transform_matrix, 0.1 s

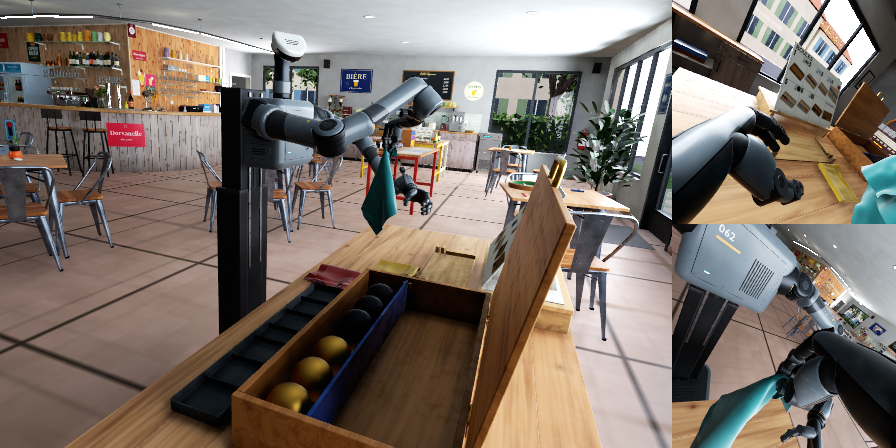R 470 32 373, -20 14 -97, -79 56 24, 0, tips 18 47 120, 25 59 125, 6 55 124, -13 51 121. L 545 207 150, -8 -94 -33, -100 8 0, 53, tips 17 -13 123, 27 -81 124, 6 -82 125, -16 -81 121. Base. Camera 848 -1445 495, -34 90 -26, 93 37 6
right matrix: -0.578 -0.792 -0.198 0.470 -0.816 0.560 0.141 0.032 0.000 0.243 -0.970 0.373; gripper: 0.000; thumb: 0.018 0.047 0.120; index: 0.025 0.059 0.125; middle: 0.006 0.055 0.124; ring: -0.013 0.051 0.121
left matrix: -0.030 -0.997 -0.076 0.545 -0.332 0.081 -0.940 0.207 0.943 -0.003 -0.333 0.150; gripper: 0.053; thumb: 0.017 -0.013 0.123; index: 0.027 -0.081 0.124; middle: 0.006 -0.082 0.125; ring: -0.016 -0.081 0.121
base: 0.000 0.000 0.000

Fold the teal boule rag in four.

right matrix: -0.577 -0.793 -0.197 0.469 -0.817 0.560 0.141 0.032 -0.001 0.242 -0.970 0.373; thumb: 0.022 0.072 0.106; index: 0.022 0.036 0.115; middle: 0.006 0.046 0.119
left matrix: -0.005 -1.000 -0.001 0.526 -0.309 0.003 -0.951 0.195 0.951 -0.005 -0.309 0.160; gripper: 0.048; thumb: 0.017 -0.014 0.123; index: 0.027 -0.079 0.124; middle: 0.006 -0.080 0.125; ring: -0.016 -0.079 0.121
